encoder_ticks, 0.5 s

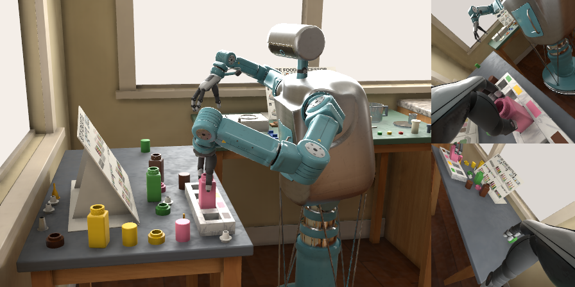R joints 105 94 -69 130 -79 72 -171, 400 -336 182, 0 0 -100, 87 50 0, 96, tips 15 -12 123, 21 106 124, 4 106 125. L joints 64 63 -30 85 108 -101 -66, 473 384 105, 0 0 -100, -5 100 0, 38, tips 15 -17 125, 20 -70 125, 4 -70 125. Torso joints 231. Base. Camera 605 1711 588, -11 -96 -26, -99 11 1
3239,3113,1266,3526,1144,2872,103,96,15,-12,123,21,106,124,4,106,125,2774,2770,1709,3018,3272,895,1292,38,15,-17,125,20,-70,125,4,-70,125,231,0,0,2048

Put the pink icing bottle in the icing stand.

3240,3113,1268,3525,1146,2874,103,96,15,-12,123,21,106,124,4,106,125,2769,2783,1684,3022,3280,922,1277,23,17,-46,117,20,-52,120,4,-60,122,230,0,0,2048
